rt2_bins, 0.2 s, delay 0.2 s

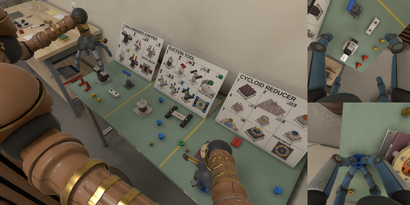R 511 -483 37, 0 0 -100, 93 -38 0, 21, tips 0 -21 178, 20 0 178, -1 20 179, -21 0 178. L 449 446 214, 0 0 -100, 0 -100 0, 195, tips 0 110 179, 110 0 179, 0 -110 179, -110 0 179. Base. Camera 184 -621 900, 37 57 -73, 81 -59 -6

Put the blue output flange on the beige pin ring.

0 129 129 149 128 128 128 246 128 128 128 128 128 128 128 128 128 128 128 128 128 128 128 128 128 128 0 128 128 128 128 128 128 128 128 128 128 128 128 128 128 128
